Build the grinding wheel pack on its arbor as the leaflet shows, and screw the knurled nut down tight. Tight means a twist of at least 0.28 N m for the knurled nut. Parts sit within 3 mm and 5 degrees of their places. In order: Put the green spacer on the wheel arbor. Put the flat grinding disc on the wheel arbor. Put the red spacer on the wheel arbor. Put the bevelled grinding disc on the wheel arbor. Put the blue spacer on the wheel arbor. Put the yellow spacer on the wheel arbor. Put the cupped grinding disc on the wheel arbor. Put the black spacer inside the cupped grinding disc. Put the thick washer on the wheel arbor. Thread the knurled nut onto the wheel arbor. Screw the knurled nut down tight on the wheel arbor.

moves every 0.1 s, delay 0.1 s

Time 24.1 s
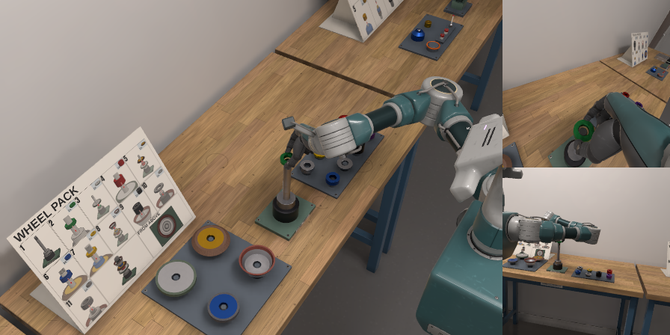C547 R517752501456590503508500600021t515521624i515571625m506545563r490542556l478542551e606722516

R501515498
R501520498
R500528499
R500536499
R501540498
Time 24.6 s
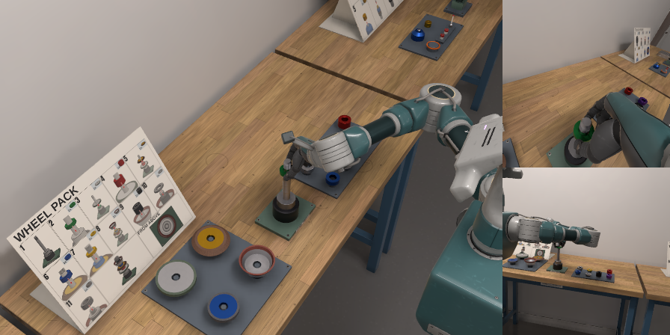C547 R517767501456590503508500600021t515522624i515571625m506545563r490542556l478542551e607729515

R501539498
R500536498
R500532498
R501524498
R501515498
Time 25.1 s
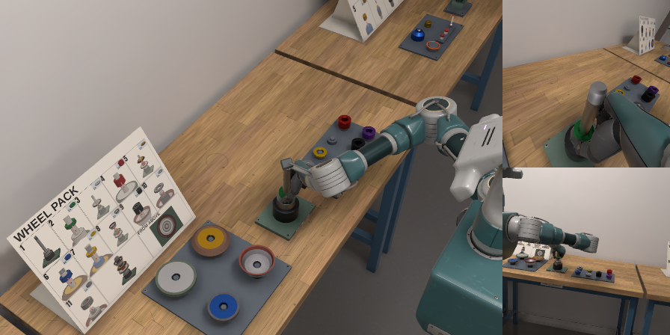C547 R517784501456590503508500600021t515522624i515571625m506545563r490542556l478542551e608736514

R501507498
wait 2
Rt500510498i501489498r500501499
Rt500503499i500496499r500501500
R500501499t500499500i500501500r500499500
Rt500499500i500502500r500499500
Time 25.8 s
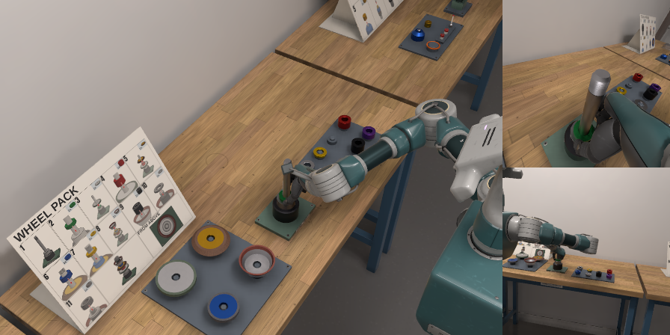C547 R517787501456590504508500600022t515521624i515571625m506545563r490543556l478542551e608738514

Rt500499500i500502500
Rt500498500i500503500
Rt500494500i500506500m500500502r500500502l500499501
Rt500491500i500510500m500499506r500499504
Rt500494500i500509500r500501505l501498505
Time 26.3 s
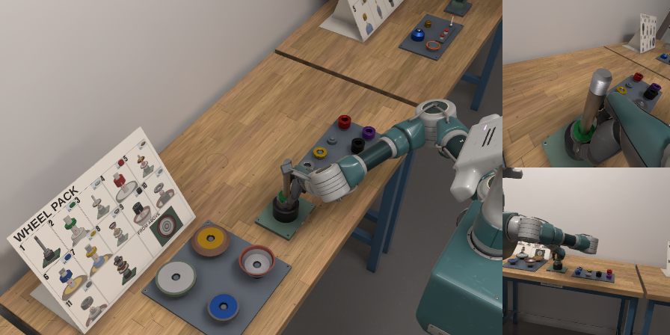C547 R517787501456590503508500600029t515517624i515577625m506545564r490541557l478542552e608738514

Ri500504500m500500506r500499506l501499503
R501497498i500499500m500500506l501498504
R503491498i500498500r500498503l501498503
R507485498r500500502
R521482497m500500501r500500502l500500502
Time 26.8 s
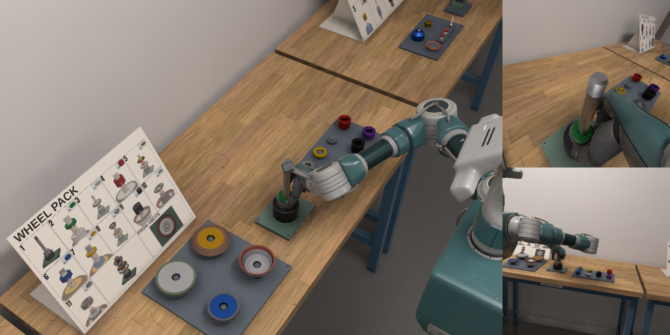C547 R518785501456590503508500600036t515512624i515581625m506544573r490540564l479538557e609737514

R534482496m500500501
R541483496r500500501
R541484496l500500501
R532488496
R521492497
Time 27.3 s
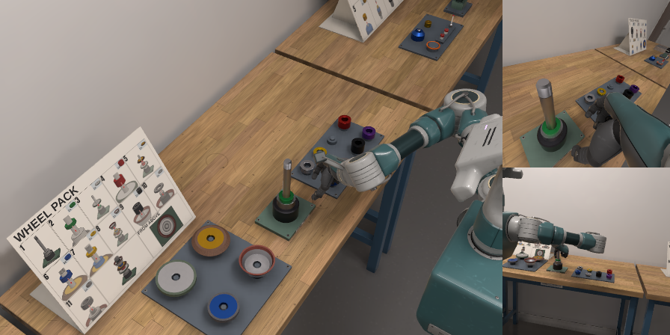C547 R537776500456590503508500600036t515512624i515581625m506544574r490540566l478539559e624732516

R510496498
hold
hold
hold
hold
hold
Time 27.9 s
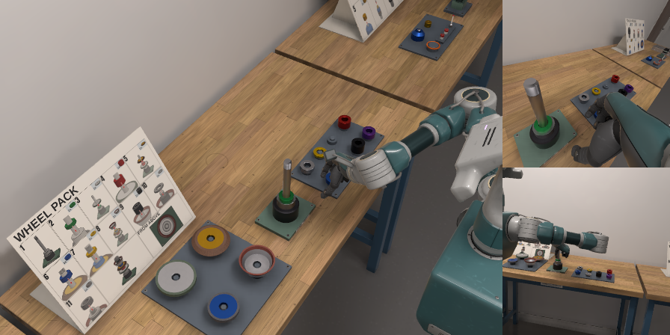C547 R541774500456590503508500600036t515512624i515581625m506544574r490540566l478539559e630730516

R501500498
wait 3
Rt503502501i500504500m500500501
Rt525515500i503522498m499502518r500499507l501500502
Rt547539489i507542488m498528545r499507533l500500514
Rt549561471i515552476m498579544r493547554l492522541
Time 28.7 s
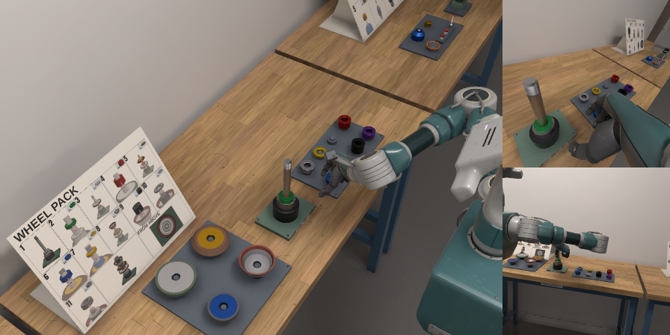C547 R541775499456590503508500600035t529519625i516594625m506543585r490539570l479538560e630730516

Rt530560464i515542473m500607508r489599529l477564537
Rt509541471m501582484r488600495l473580511
Rt498520485i506510488m502540475r492564472l479561487
Rt498508494m501513486l492527482
Rt498503499r499505494l498510489
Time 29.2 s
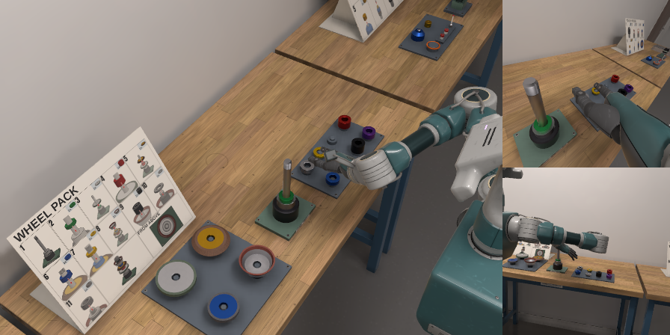C547 R541775499456590503508500600048t570586587i533645595m505653603r478645598l452617590e630730516

Rt499501500
R497500495i499494507m500493508r500498502l502494507
R493500490i498488513m500488513r501491509l503489511
R489500480500499500500i498487513m500489512r501490510l502489511
R486499468500497499500i498485513m500488511r501493506l503488509
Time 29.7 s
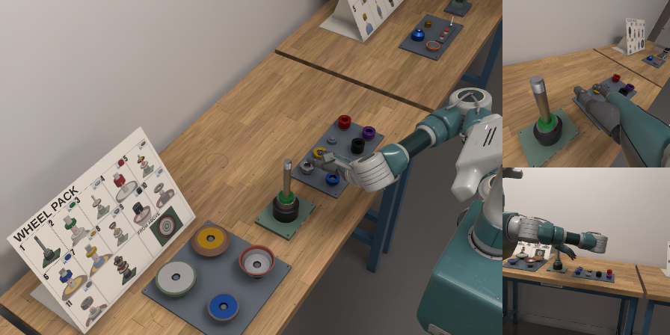C547 R539775497456590503508500600041t569587587i533638602m506648608r478638605l453614593e627731516

R483499459500496500500i497480513m500483512r501495504l504482510e458505498
R479499456500496500500i497476513m500482511r501495503l505481509e450496497
R475499456499495500500i499489505m500476511r501494503l502491504e445484494
R471499458499495500500i499490504m500488505r501493503l502495502e444476491
R468498461499495500500m500489505r501492503l501498501e446473486
